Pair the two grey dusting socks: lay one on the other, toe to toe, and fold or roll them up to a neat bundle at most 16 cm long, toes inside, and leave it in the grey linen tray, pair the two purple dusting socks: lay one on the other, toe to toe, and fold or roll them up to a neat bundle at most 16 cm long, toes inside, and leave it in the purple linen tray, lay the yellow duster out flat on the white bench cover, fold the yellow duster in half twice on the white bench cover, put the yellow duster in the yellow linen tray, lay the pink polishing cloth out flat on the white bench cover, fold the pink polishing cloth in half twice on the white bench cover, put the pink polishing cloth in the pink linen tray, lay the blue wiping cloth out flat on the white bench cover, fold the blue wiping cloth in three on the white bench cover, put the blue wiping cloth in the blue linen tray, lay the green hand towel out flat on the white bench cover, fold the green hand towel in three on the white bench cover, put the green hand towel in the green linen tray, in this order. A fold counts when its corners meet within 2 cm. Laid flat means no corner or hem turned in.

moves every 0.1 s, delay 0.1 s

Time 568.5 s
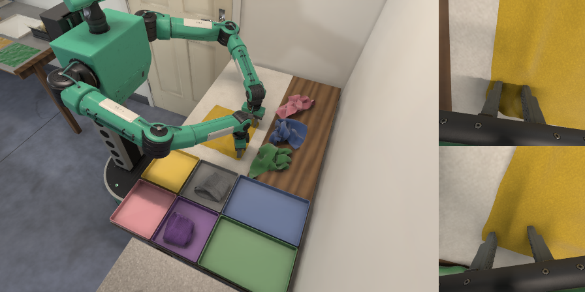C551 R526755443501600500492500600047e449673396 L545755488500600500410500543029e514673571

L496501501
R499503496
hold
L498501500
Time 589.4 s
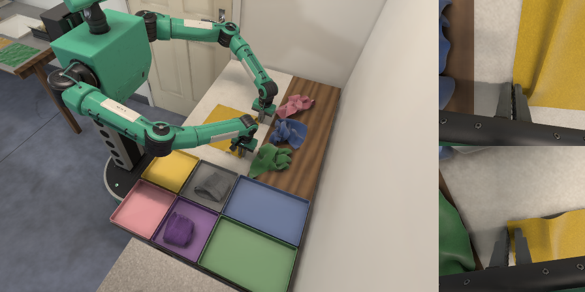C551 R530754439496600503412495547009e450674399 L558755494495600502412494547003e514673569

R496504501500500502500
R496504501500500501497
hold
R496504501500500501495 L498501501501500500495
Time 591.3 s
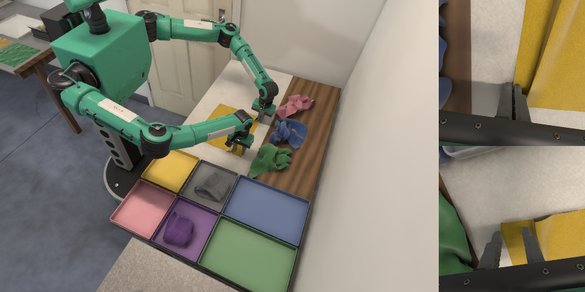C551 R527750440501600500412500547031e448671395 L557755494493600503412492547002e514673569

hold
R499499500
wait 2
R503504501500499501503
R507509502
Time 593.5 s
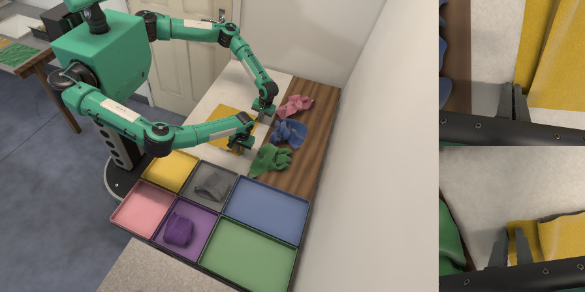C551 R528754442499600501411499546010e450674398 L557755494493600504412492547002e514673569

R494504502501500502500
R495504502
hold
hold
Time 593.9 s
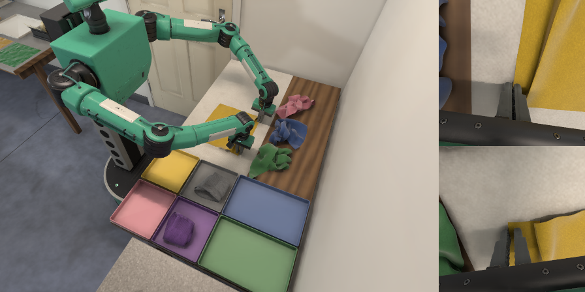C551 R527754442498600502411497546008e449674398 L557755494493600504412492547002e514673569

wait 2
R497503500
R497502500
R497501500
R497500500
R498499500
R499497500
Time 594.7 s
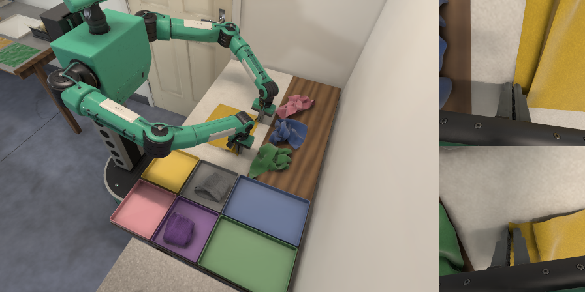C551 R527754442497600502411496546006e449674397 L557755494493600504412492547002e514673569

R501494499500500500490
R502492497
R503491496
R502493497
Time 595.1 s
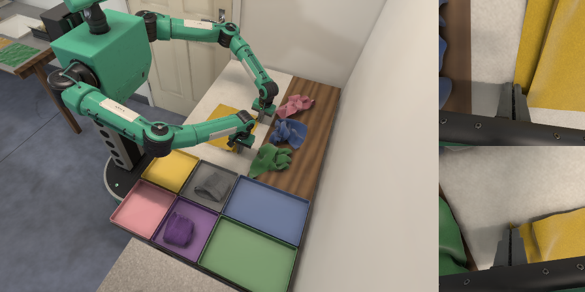C551 R527751442497600502411496546002e450673397 L557755494493600503412492547002e514673569

hold
hold
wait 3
R496494501 L497496502
R494489502 L494491504499500499500
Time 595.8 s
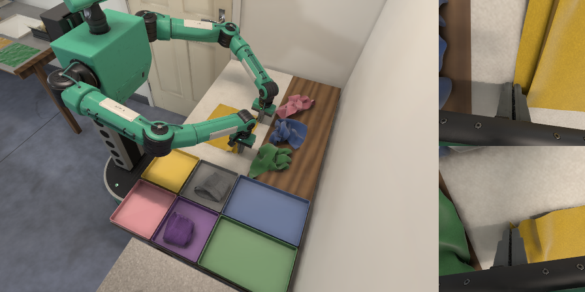C551 R528750442497600502411496546002e450671397 L557754495493600504412492547002e514673570

R492484503499500499500 L491485504
R490482503499501499500 L490482505499500498500
R488481504 L488480505
R488480504500501499500 L488479506500500498500
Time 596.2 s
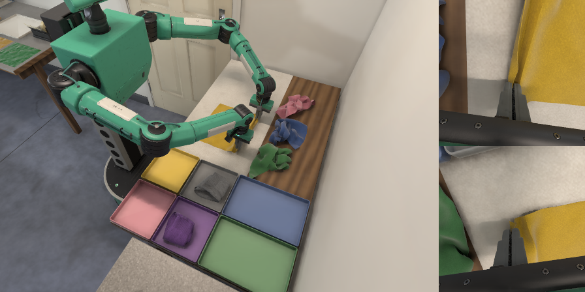C551 R525744443498600501412498547002e449668394 L554749496495600502412495547002e514671574

R487478506e497485493 L486478506499500498500
R485478507499500498500 L485477507499500498500
R483478507499500498500 L484476509499500498500
R482480507499500498500 L483477510499500497500
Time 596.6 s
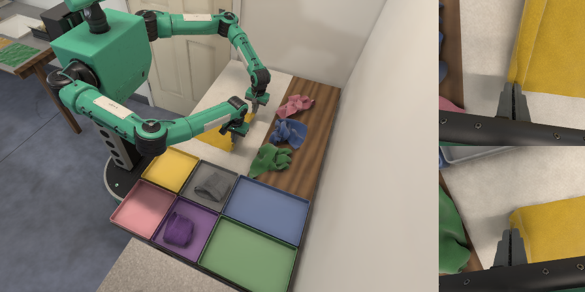C551 R519735445501600500412501547002e447662390 L548740499498600501412498547002e513666582

R482481508499500498500 L482480510498500497500
R481482509499500498500 L481482510498500497500e495490518
R481484509498500498500 L481485510499500497500
R482486509498500497500 L481487510499500497500
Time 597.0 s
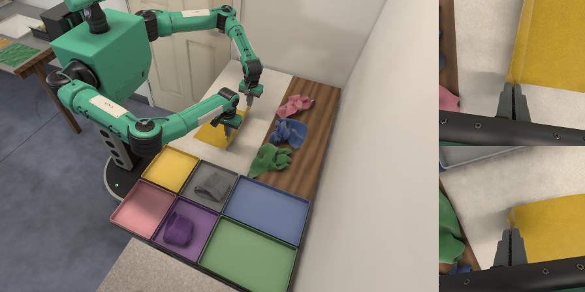C551 R512728449504600499412504547002e444657386 L541732504503600498412504547002e510662591

R483489508498500497500 L482489509498500497500
R484490508499500497500 L484491508498500497500
R486492506499500498500 L486493507499500498500
R488494505499500498500 L488495506499500498500
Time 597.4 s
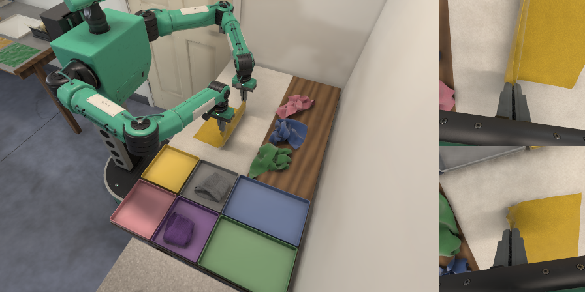C551 R505723453509600496412509547002e442652384 L534728508508600495412509547002e507660600

R492496502 L492497503
hold
L499499500
hold
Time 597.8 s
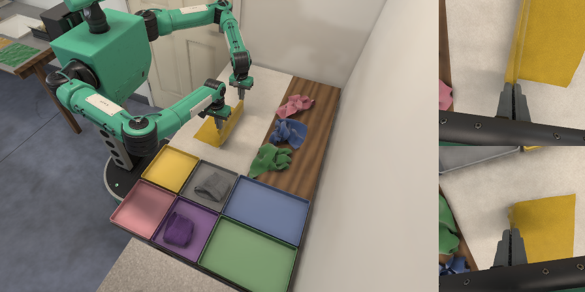C551 R503722454510599496412510547002e442652383 L532727509509599495412510547002e506660601

hold
hold
hold
hold
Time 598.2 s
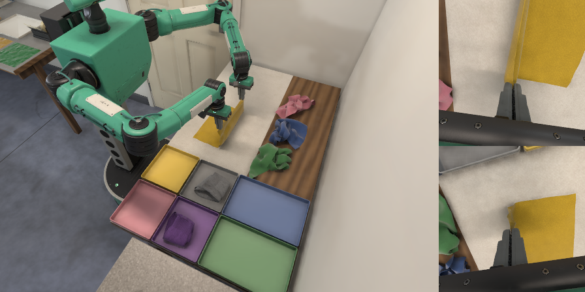C551 R504722454509599496412510547002e442652383 L532727509509599495412510547002e506660601

R495501501499500499500 L497501501500500499500
R492503504499500498500 L494502503499500498500
R488506506498500497500 L491504504499500496500
R486507507498500496500 L489505505498500496500
R484509507498500495500 L488506506498500496500
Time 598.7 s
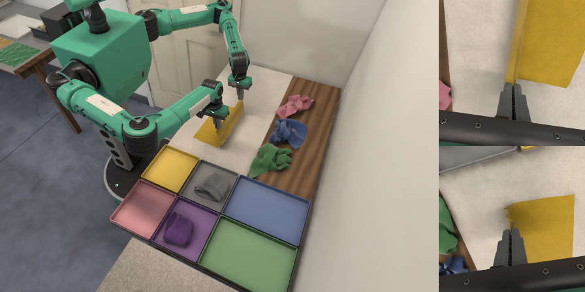C551 R501724455512599494413513547002e442652383 L530728510511599494413513547002e505660603

R483511508497500495500 L487506506498500495500
R482512509497500495500 L485508507497500495500
R481512510497500495500 L484510508497500495500
R480513510497500494500 L484511509497500494500
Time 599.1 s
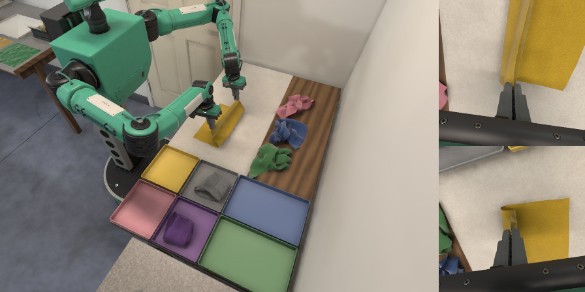C551 R495728459519598490414521546002e442653384 L525732512518598490414520546002e502662608

R480514509497500494500 L484511509497500494500
R480516509497500495500 L484512508497500494500e492503512
R481517509497500495500 L485512507497500494500
R483518508497500495500 L486513507498500495500
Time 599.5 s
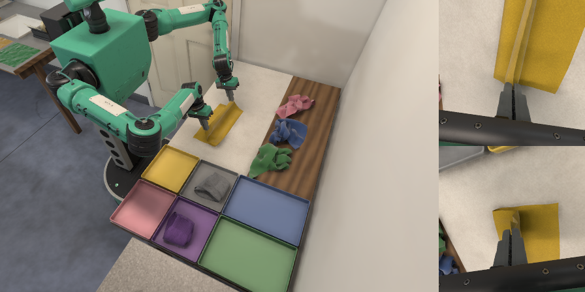C551 R486735464527595486416531545002e445657387 L518737516527595485416531545002e497664615

R485518508497500495500 L487514507498500495500
R487518507497500495500 L489515506498500495500
R489518506498500496500e506510510 L491513505497500495500
R490517505498500496500 L492513504498500496500
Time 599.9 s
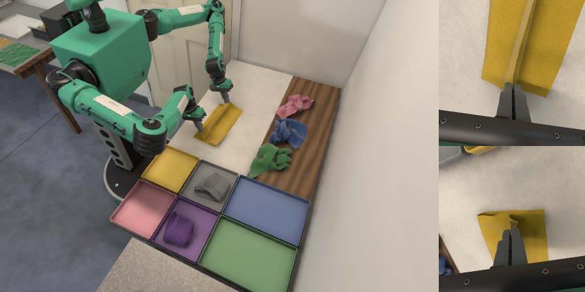C551 R481742466533593482418538544002e447661390 L514743519532593482418537544002e495667618

R492515504498500497500 L492511503498500497500
R493512503499500497500 L494509503499499497500
R494510502499500498500 L495507502499500497500
R495505500 L497504501
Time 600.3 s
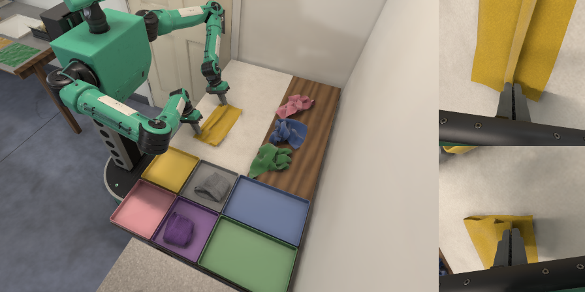C551 R478750469538590480421543543002e449666394 L511749521537591480420543543002e493671620

hold
L499499500
hold
hold
R501500498 L501499499
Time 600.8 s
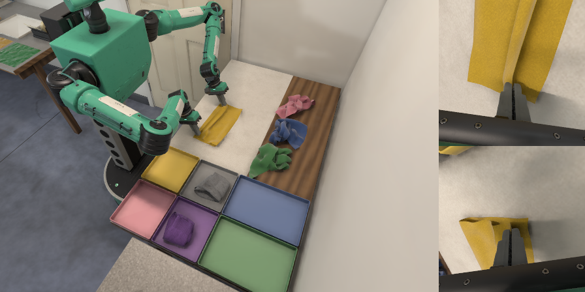C551 R477751469538590480421543543002e449666394 L511749521538590479421543543002e493671620

R502500496500500499514 L503500498500499500514
R500500497500500499507 L501500498500499500509
R498499500500500500511 L498500499500500500508
R497499501 L496499501
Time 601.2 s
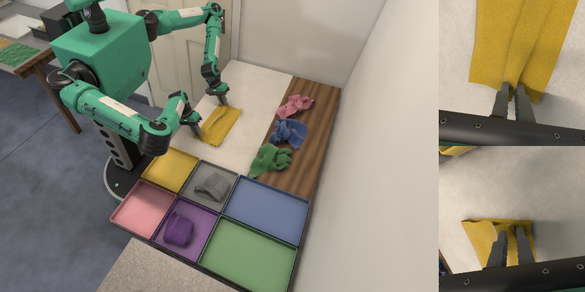C551 R478751468539590480421544543015e448666394 L512750520538590479421543542021e493671620

R497499501500500500508 L496498502500500500512
R496499500 L496498501
R497499500500500500507 L497499501500500500511
R497499500 L496499501
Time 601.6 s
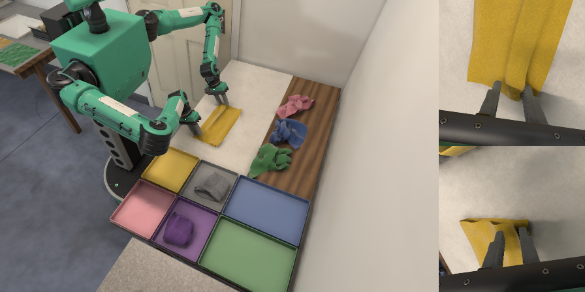C551 R477751468539590480421544543030e448666394 L511749521538590479420543542042e493671620

R497499501 L496499501
hold
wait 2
R499499500 L498499500
R497496500501500502500 L496499501501500501500
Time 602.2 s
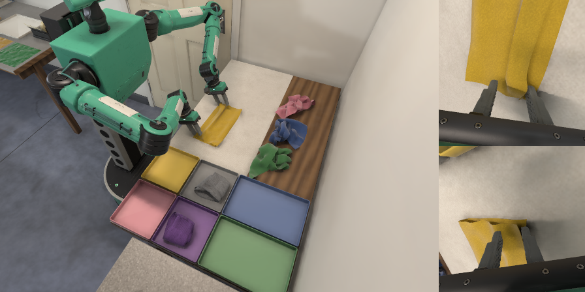C551 R476751469539590480421544543030e449667394 L510750521538590479420543543044e492671621

R496492501503500504500 L494499502502500502500
R495489501504500506500 L491499503502500503500
R494487502505500508500 L489500504503500505500
R493485503505500509500 L489500505503500505500
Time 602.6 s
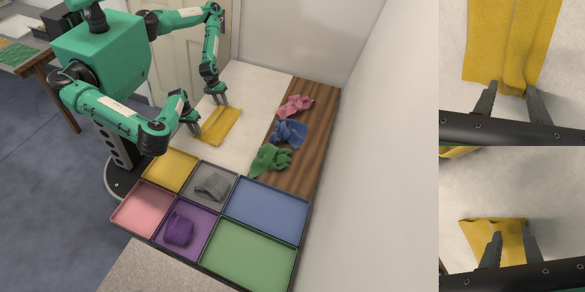C551 R475748469534593483419538544030e447665392 L508750522535592481419540543044e492671621

R494485503505500509500 L490500504503500505500e503495498
R495488502504500508500 L491500504502500504500
R496490501503500506500 L493499503502500504500
R497494500502500503500 L495500502
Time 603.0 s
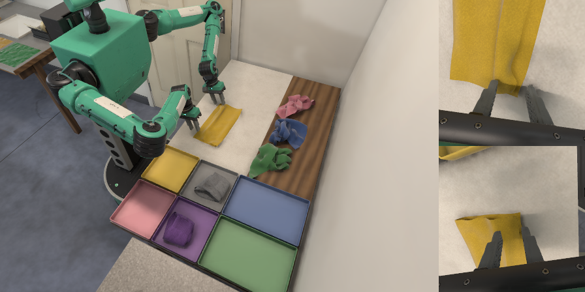C551 R473743470522597489415524546030e446662389 L504750524529594484417533545044e493669621

R498498500501500501500
hold
R499499500
L499499500500500500495
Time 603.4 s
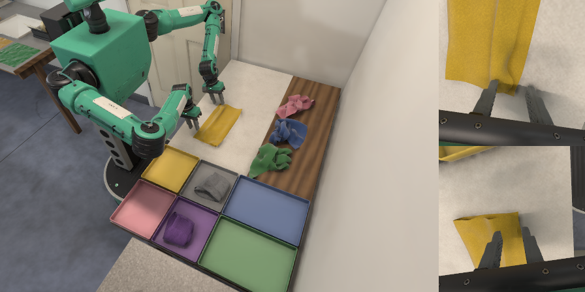C551 R472741470519598491414521546030e445662388 L503750525527595485416530545044e493669621

L500498499502499504500
L501497499504498508495
L503496499506498512500
L503496499507498514495
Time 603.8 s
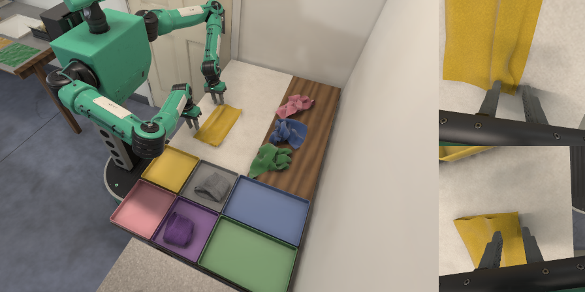C551 R472741470519598491414521546030e445662388 L504750525517598491413519544034e495668618

L503495498507497513500
L502497498506498510500
L500504499503499506500
L499511500
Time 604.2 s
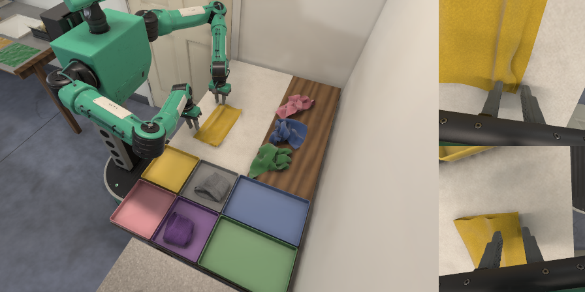C551 R473741470519598491414521546030e445662388 L505749524502600499410502543029e498668614

L498513501
L498511500500500500503
L499507499500500499503
L500504499500500499503
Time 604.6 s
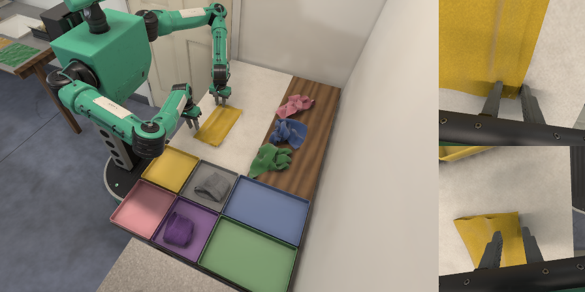C551 R472741471519598491414521546030e445662388 L505754524501600499410502543029e498669613

L499501500500500500497
hold
hold
hold
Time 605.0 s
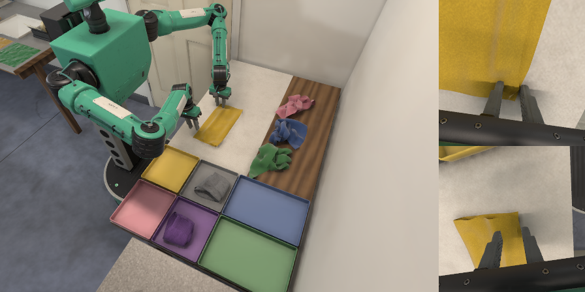C551 R472741470519598491414521546030e445662388 L505755524502600498410502543026e499670613

hold
R502497504500496501500 L499497500
R505494509500492501504 L500494500
R507493512499489501500 L501491499500500500504
R507494513499489501500 L501490499500501500500
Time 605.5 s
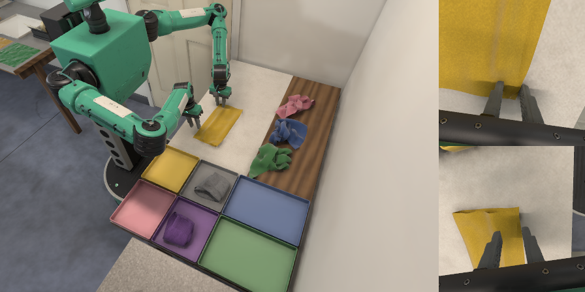C551 R474740473518598492411520540034e446661389 L505753524502600499410502543026e498669613

R507495515500488502500 L501489498501506500497
R508496516500488502500 L502489498501511500500
R509497516500487502500 L504490497500514500500e503492497
R510498515500487501500 L505491498500514500500
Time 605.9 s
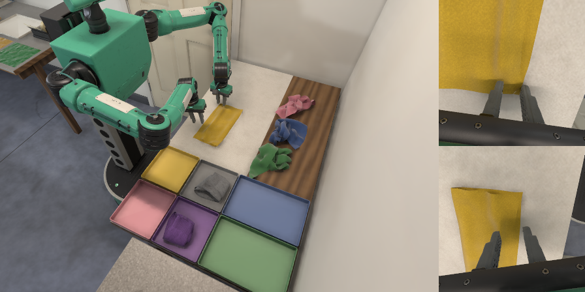C551 R478738479517598494404518523034e449660394 L507749523501600499415502552027e499668613

R510498516499486501500 L506490498500515500500
R510499517499486502500 L507491497500516500500
R511499519500485502500 L508491497500517499500
R511499519500485502504 L507492496501517499504
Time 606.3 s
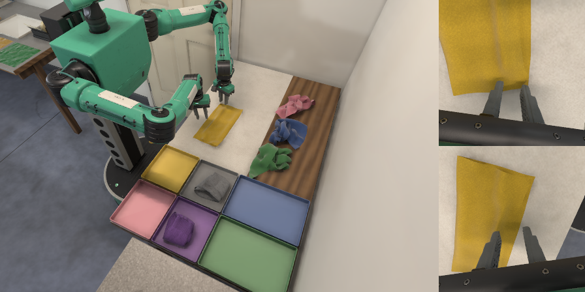C551 R483738486515599496401515503034e453659401 L510746523501600499428502570027e499665612

R510499519500485502500 L508492496501517500500
R510499519499485502500 L508493497500517500500
R511500520499484502500 L509494497500518500500
R512501520500484502500 L510495496500518500504
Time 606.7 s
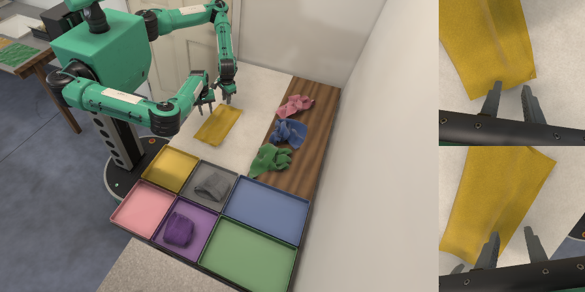C551 R488738495512599498402512481038e456659408 L513743521501600499448502586031e500664611

R512501520500484502500 L511496495501518500500
R512502519500484502500 L510497495501517500500
R512502519500485501500 L510497496500517500500e504496494
R512502519500485501500 L510497496500518500504e504495494
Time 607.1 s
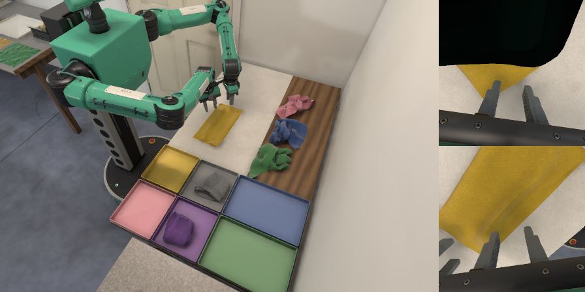C551 R494740504509600501410508456038e459661419 L519742519500600499475501597035e502662608

R511501518499485502500 L511498496500517500500
R511502517499485502504 L510499495500517500500
R510503516500485502500 L510500496500516499500
R510502516500485501500 L509500496500516499503
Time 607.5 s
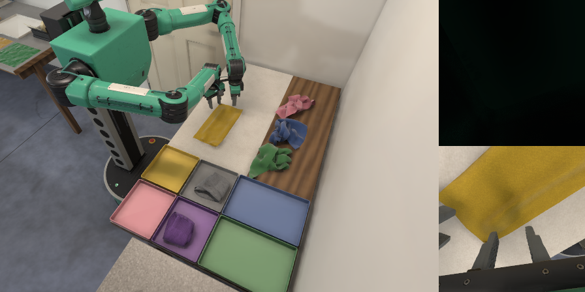C551 R499741512505600501422505438042e461663428 L524742518500600499500501600039e504662605

R509502515500486501500 L509500496501516500500
R509503515499487501500 L508500495501515500500
R510503514499487502500 L508501495500515500500
R510503513500488502500 L508502496500514500500
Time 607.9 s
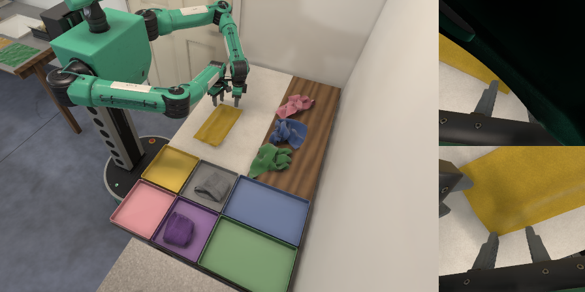C551 R503742517503600501434503425042e462664434 L527742516500600500520500598042e505662603

R509504512500488501500 L507502497500513500500
R508504511500489501500 L505502496500512499500e504498492
R505501507500493500500 L502502497500508499500e505489491
L500500498e505481491
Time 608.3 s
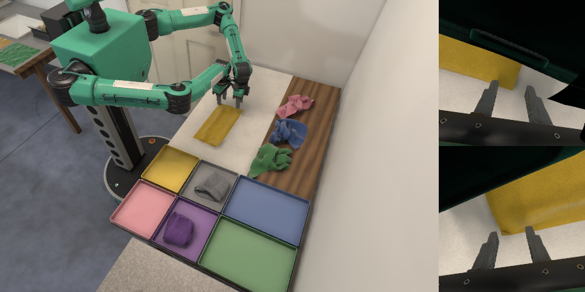C551 R507744523500600501448501415042e462668443 L531744515500600500538500592042e507660600

Re500500502 Le504477491
Le504476490
Le504477488
Le503476488
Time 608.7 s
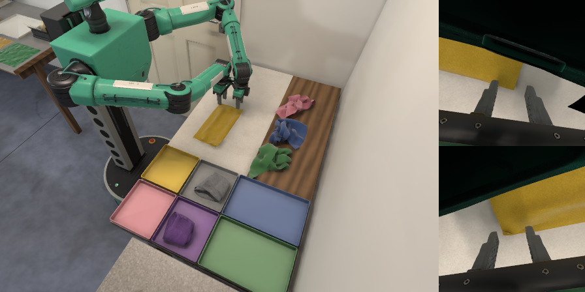C551 R507744523501600501448501415042e462667443 L531744515500600500538500592042e508650596

R501500502500498500500 L500499499500502500500e503484489
R504503506500494501500e499510513 L501501498500506500500e503497493
R505504508499493501500e497519514 L501503498500508500500e503504495
Re497518509 L500503499e502505497
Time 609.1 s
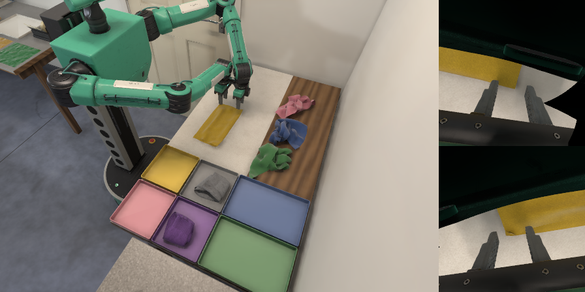C551 R509745525499600500454500411042e462671446 L531745514500600500545500589042e509647594

R500500500
hold
hold
R499499499 L498499499
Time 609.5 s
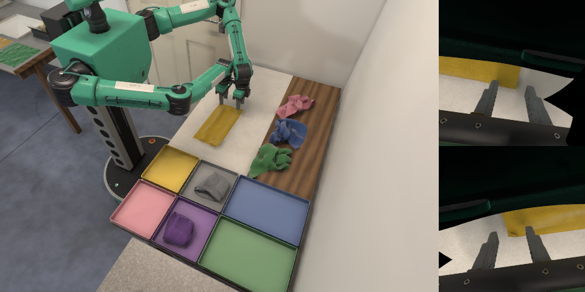C551 R509745525500600500454500411042e461673447 L531745514500600500546500589042e509647594

R498499497 L498499497 B500503500
R496499494 L496499494 B500506500
R495499491 L495499491 B500509500
R494499489 L494499490 B500512500
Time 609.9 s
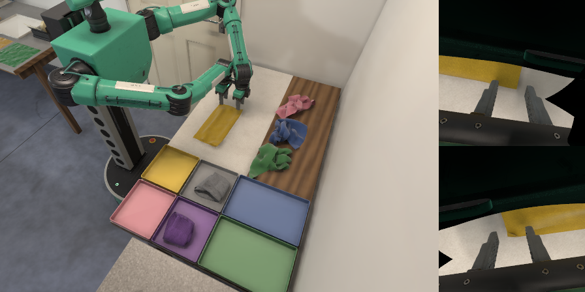C551 R509745525500600500454500411042e462673446 L531745514500600500546500589042e510647594

R493499487 L493498487 B500514500
R493499488 L493499487 B500514500
R493499488 L493499488 B500514500
R493498487 L494498488 B500513500
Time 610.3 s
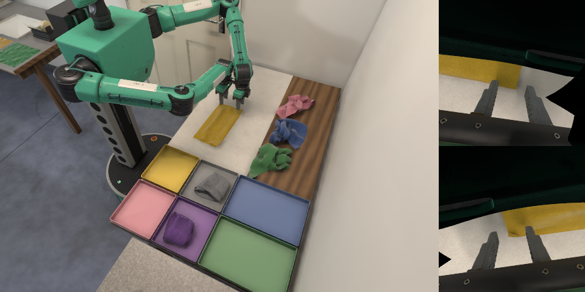C551 R509745525500600500454500411042e465672445 L531745514500600500546500589042e515647595

R494499490 L495499490 B500510500
R496499493 L496499493 B500507500
R497499495 B500504500
L498498498
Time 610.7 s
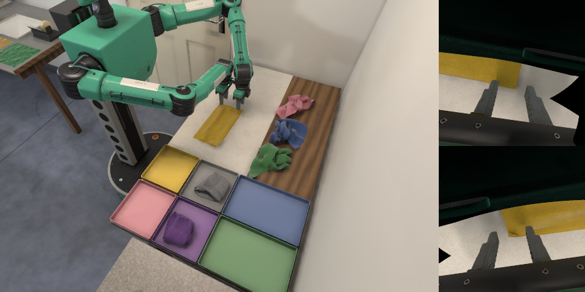C551 R510745525500600500454500411042e466672444 L532745514500600500546500589042e516648595

L498499499
hold
hold
hold
R497502495499500500500
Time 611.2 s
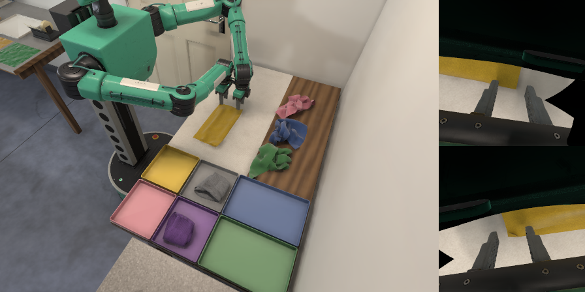C551 R509745525500600500454500411042e466672444 L531745514500600500546500589042e517648596

R494504490498500501500
R493507485497500501500
R493509484497500501500
R493508485497500501500
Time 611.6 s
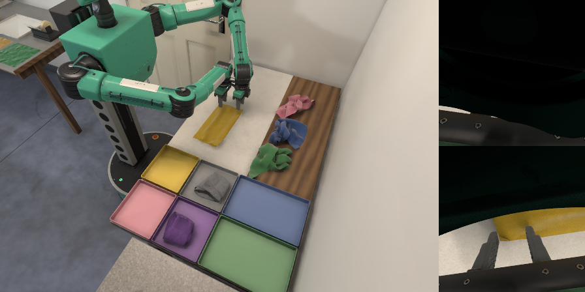C551 R507749520498600496454496411042e465673442 L531745514500600500546500589042e517648596

R494506488497500502500
R496507493
R497509498
R498507502
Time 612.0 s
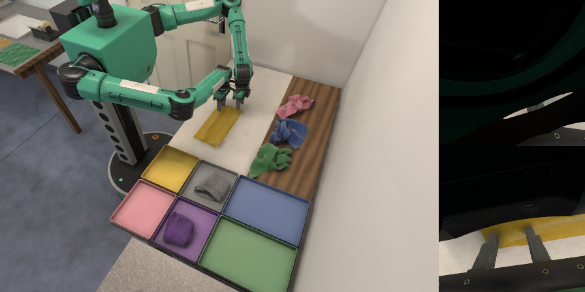C551 R506752517496600494454493411042e465673440 L531745514500600500546500589042e517648596

R497503505
R496500507
R496500508
R496500509
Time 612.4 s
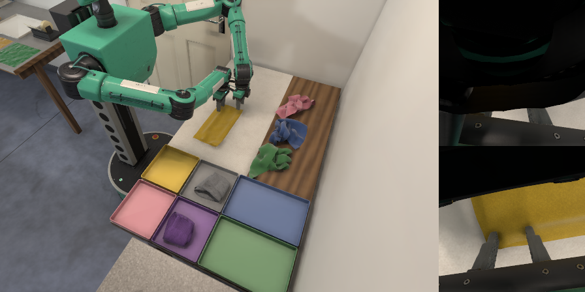C551 R505753519496600494454493411042e465675443 L531745514500600500546500589042e517648596

R496500509
R496499508
R496500505
R497501503
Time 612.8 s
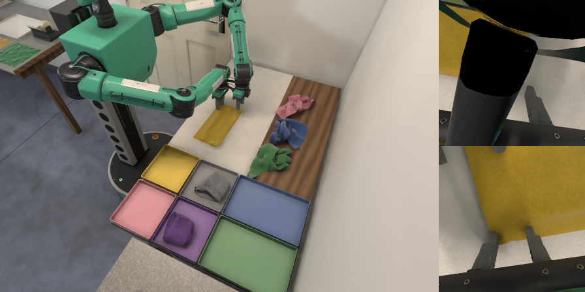C551 R504754523496600494454493411042e465675445 L531745514500600500546500589042e517648596

R499502501
hold
R499501500
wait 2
R500498500
R501494500501500499500
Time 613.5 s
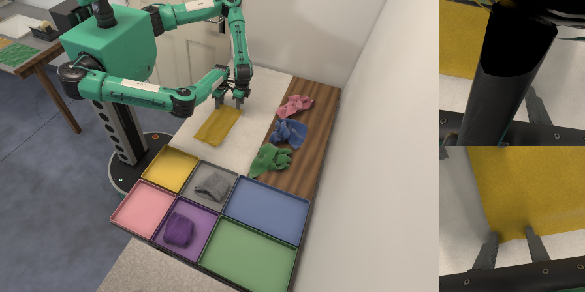C551 R504754523497600494454493411042e465676446 L531745514500600500546500589042e517648595

R502490500
R504487500501500499500
R507488503
R509491504501500499500
